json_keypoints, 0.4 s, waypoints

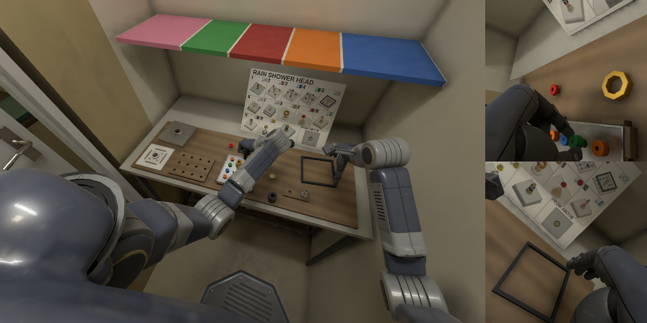R 569 -117 167, 0 0 -100, 98 20 0, 96, tips 15 -12 123, 21 106 124, 4 106 125, -13 107 122, -28 104 102. L 567 207 54, -24 24 -94, -71 -70 0, 5, tips 16 -32 124, 16 -58 126, 7 -45 63, -10 -43 56, -22 -41 51. Camera 103 28 689, 56 24 -80, 39 -92 0
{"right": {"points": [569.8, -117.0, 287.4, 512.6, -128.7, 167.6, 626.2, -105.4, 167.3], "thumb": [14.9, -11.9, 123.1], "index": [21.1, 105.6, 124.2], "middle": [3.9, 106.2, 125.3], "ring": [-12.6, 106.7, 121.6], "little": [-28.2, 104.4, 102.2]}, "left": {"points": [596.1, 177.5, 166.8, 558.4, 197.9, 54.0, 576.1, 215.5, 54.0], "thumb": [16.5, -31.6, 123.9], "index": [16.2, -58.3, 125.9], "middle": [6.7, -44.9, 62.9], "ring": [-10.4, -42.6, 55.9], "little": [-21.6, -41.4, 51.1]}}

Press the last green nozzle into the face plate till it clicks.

{"right": {"points": [569.8, -116.8, 287.4, 512.6, -128.6, 167.6, 626.2, -105.3, 167.2]}, "left": {"points": [592.9, 177.6, 167.4, 557.1, 199.7, 54.6, 571.3, 213.7, 54.6], "thumb": [17.5, -41.4, 121.2], "index": [17.9, -48.2, 122.5], "middle": [6.6, -44.4, 63.1], "ring": [-10.6, -43.0, 55.7], "little": [-21.0, -41.0, 51.6]}}
